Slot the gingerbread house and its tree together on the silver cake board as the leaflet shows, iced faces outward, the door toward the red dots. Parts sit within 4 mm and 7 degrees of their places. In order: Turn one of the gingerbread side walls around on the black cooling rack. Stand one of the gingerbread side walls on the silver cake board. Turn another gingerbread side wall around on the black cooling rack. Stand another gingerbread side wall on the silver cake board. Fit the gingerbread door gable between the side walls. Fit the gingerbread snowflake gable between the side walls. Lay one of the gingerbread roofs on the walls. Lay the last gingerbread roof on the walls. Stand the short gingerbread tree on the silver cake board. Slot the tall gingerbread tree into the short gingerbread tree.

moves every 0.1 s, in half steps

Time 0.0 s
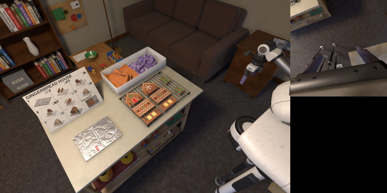C551 R657693437500600500581500559110e697668363

hold
R500496500
R500486500e500486500
R500472500e500472500
R500460500e500460500
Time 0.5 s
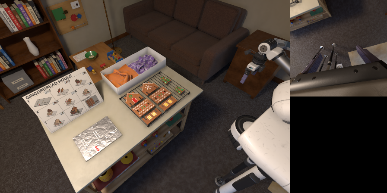C551 R657690437500600500581500559110e697665364

R500450500e498454501
R500448500e498452501
R500450500e498454501
R500458500e500458500
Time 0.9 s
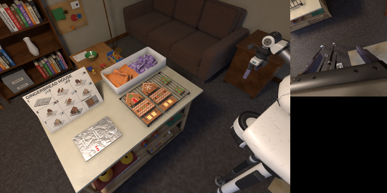C551 R657680437500600500581500559110e697656364

R500458500e500458500
R500458500e500458500
R500458500e500460500
R500462500e500462500
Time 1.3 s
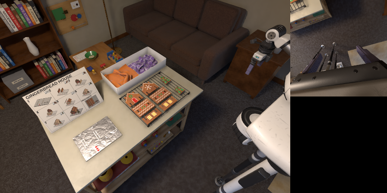C551 R657672437500600500581500559110e697648364

R500462500e500462500
R500462500e500462500
R500462500e500462500
R500464500e502462499
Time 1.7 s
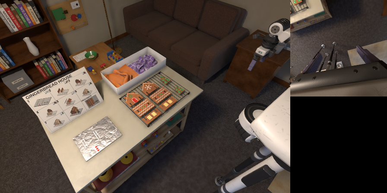C551 R657664437500600500581500559110e697640364

R500462500e502460499
R500462500e502458499
R500472500e504464498
R500486500
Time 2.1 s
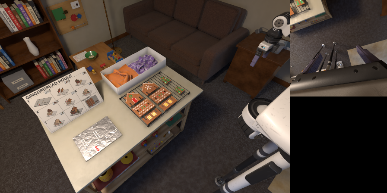C551 R657657437500600500581500559110e697632364

hold
hold
hold
hold
hold
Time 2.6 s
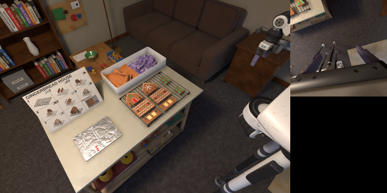C551 R657657437500600500581500559110e698631364

hold
Re503520512
Re506528517
hold
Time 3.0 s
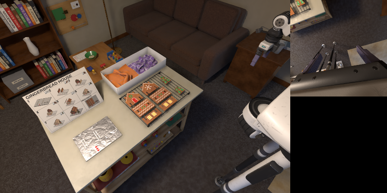C551 R657657437500600500581500559110e698635365

hold
hold
hold
B500503500
B499507500
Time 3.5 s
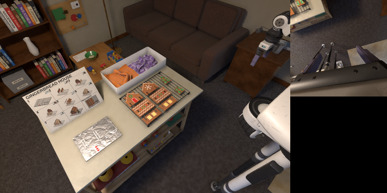C551 R657657437500600500581500559110e698635366

B499512500
B499517500
B498522500
B498527500
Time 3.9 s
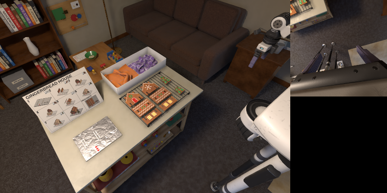C551 R653657433500600500581500559110e693635361

B497531500
B497534500
B497537500
B497540500
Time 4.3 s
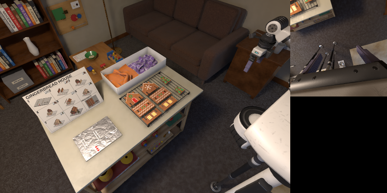C551 R642657424500600500581500559110e683635353

B497543499
B496545499
B496546500
B496547500
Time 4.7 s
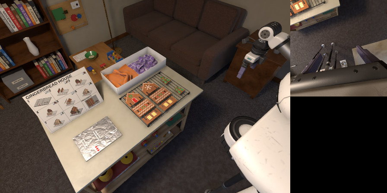C551 R629657413500600500581500559110e670635341

B497547500
B497547500
B496545500
B496544500
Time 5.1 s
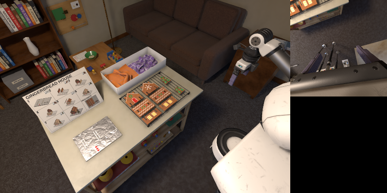C551 R614657401500600500581500559110e655635329

B496542500
B497540500
B497537500
B498534500
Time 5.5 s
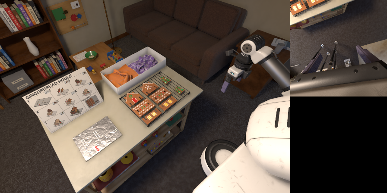C551 R603657391500600500581500559110e643635318

B498530500
B498526499
B498521499
B498516500
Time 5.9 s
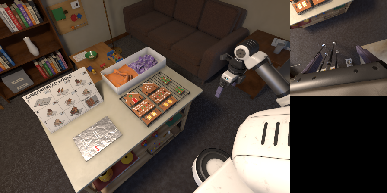C551 R595657383500600500581500558110e635635311

B499512500
B499507500
hold
hold
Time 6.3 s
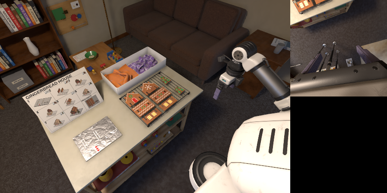C551 R591657380500600500581500558110e632635309

hold
hold
hold
R488518512500506500460e494478496
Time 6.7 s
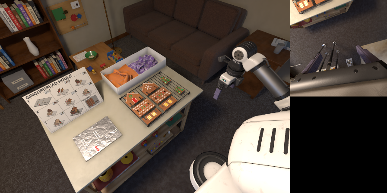C551 R592657381500600500581500558110e632635309

R474538525500514500500e488474503
R459560539500522500500e485486525
R450570548500528500500e486506544
R452566547500526500500e486508549
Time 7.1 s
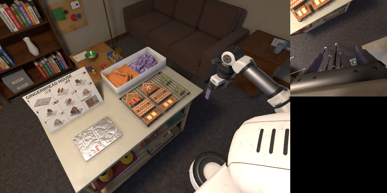C551 R586665386500600500587500549105e630632313

R457558540500524500500
R462550536503520501500
R462550536503522501500e490524545
R454560544502526499500e484530556
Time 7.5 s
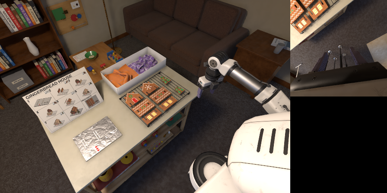C551 R576678396500600500595500532070e627635322

R445572553500532500500e474528566
R440580560500536500500e466526569
R440582560500538500500e462526569
R440578560501540502500e459528568
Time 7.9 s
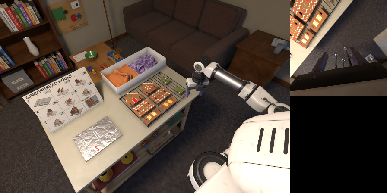C551 R566691405500600499599500512070e621640336

R440576560503542501500e456530565
R441576561502544499500e451532565
R441578561502546499500e445534566
R441580561500548500500e441538563
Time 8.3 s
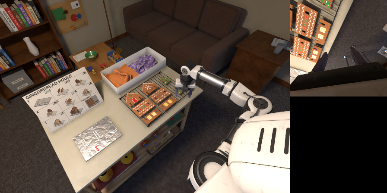C551 R553709419500600499598499478070e611647350

R440580560501550502500e441542557
R441584557503554501500e437544554
R445586553502556499500e438546547
R453590545502556499500e442548541
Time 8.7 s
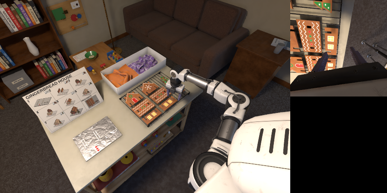C551 R541726430500600499583499445070e598656361

R461588534502552499500e451550532
R474576519503536501500e469540519
R488556508
R497530504501504502500
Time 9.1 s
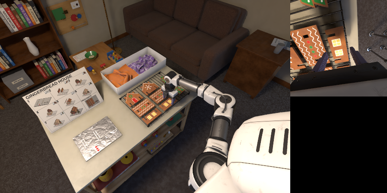C551 R535742435500600500567500425070e591664366

R499508503
hold
hold
hold
R501516502
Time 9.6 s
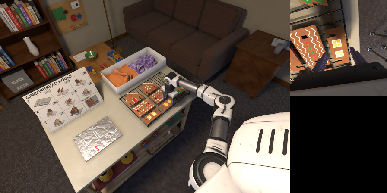C551 R535743435500600500566500425070e590665366

R501532502500502500500
R501540502
R501532502
R500518500
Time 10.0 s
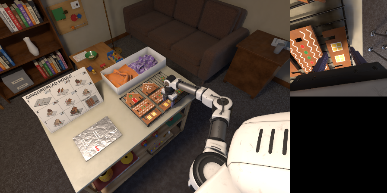C551 R535750435500600500566500425070e590669366

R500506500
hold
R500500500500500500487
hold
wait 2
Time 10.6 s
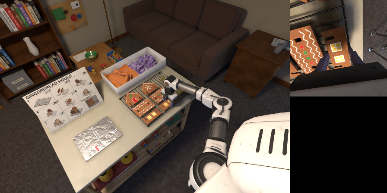C551 R535750435500600500566500425059e590669366

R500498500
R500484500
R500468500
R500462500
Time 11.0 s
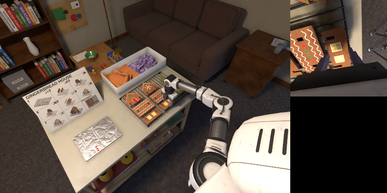C551 R535747435500600500566500425059e590668366

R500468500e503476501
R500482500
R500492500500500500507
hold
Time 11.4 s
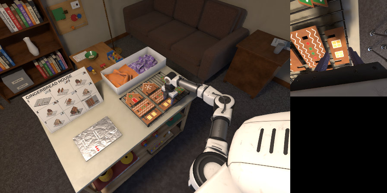C551 R535743435500600500566500425057e590665366

hold
hold
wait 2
R500502500500500500513
hold
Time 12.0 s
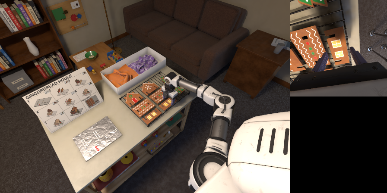C551 R535743435500600500566500425070e590665366

R500500500
hold
R497508499
R496524497
R495536498
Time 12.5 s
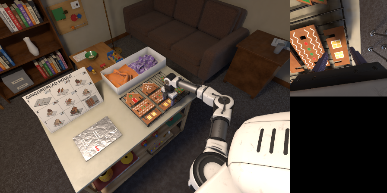C551 R535746435500600500566500425070e590666366

R497532499
R497522499
hold
hold
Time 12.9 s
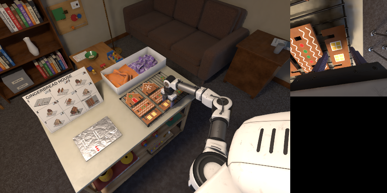C551 R534749435500600500566500425070e589669367

R500500500
R500500500500500500487
hold
hold
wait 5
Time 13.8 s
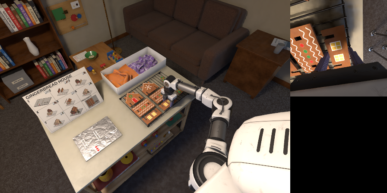C551 R534749435500600500566500425059e589669366

R500484500
R500468500
R500460500
R500466500
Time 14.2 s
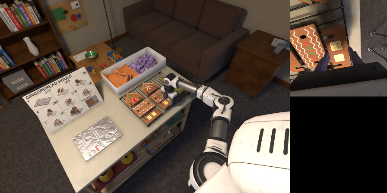C551 R534744435500600500566500425059e590667366

R500480500
Re499488503
hold
hold
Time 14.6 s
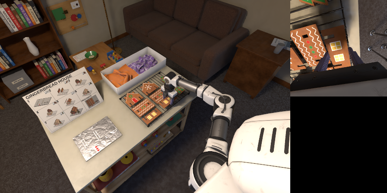C551 R534742435500600500566500425059e590664366

hold
hold
R502500499500486500500
R502498499500468500500
R504498498500446500500
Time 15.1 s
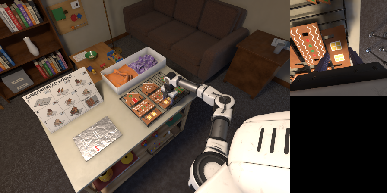C551 R535742435500600500573500431059e590665366

R504500498500428500500e504500498
R505500497500414500500e505498497
R505498496500408500500e507498497
R506496495500404500500e509500496
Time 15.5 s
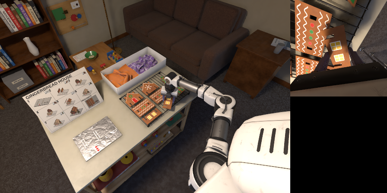C551 R536742434500600500598500480059e591665366

R508496494500404500500e509500496
R508496494500402500500e509500496
R506498493500402500500e509502496
R506498493500402500500e509502496
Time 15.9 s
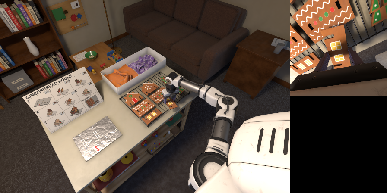C551 R537741433500600500592500539059e593665365

R506500493500404500500e509502496
R506500495500404500500e507500497
R505502496500402500500e507500497
R504502494500402500500e507500497
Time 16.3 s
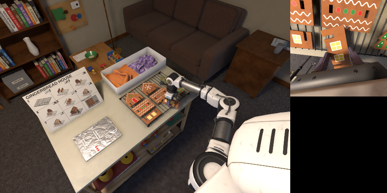C551 R538741432500600500540500592059e595665364

R506504493500402500500e508502494
R506504493500404500500e507502497
R506504495500404500500
R505508496500410500500
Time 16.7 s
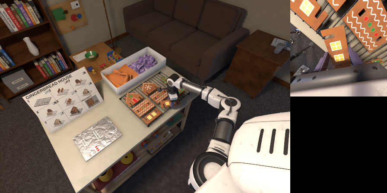C551 R539742430500600500474500597059e596666363

R504508498500418500500e502504499
R504522498500442500500
R502534499500464500500
R502534499
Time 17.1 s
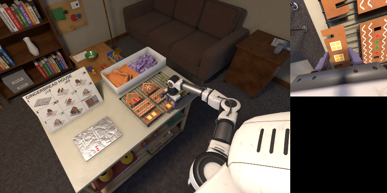C551 R540746430500600500436500577059e597668363

R500524500502494499500
R500510500
R500504500500500500500
hold
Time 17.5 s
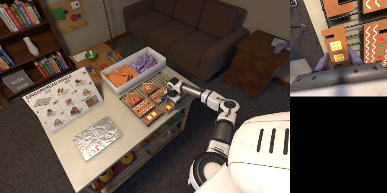C551 R540749430500600500434500575059e596670363

hold
hold
R499500498500500500509
hold
R500500500
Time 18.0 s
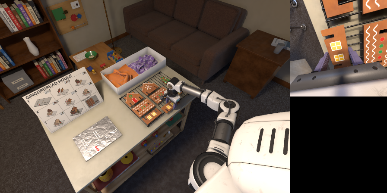C551 R540749430500600500434500575062e596670363

hold
hold
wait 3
R500480500503500501500
R500460500507500506500
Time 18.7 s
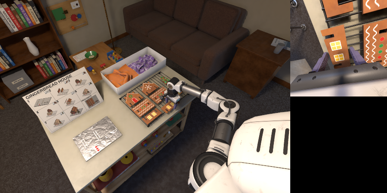C551 R540748430500600500434500575068e597670363

R504446498520500519500
R505448496534500530500e587494437
R509452491542500538500e602508416
R507458488544500541515e599524405
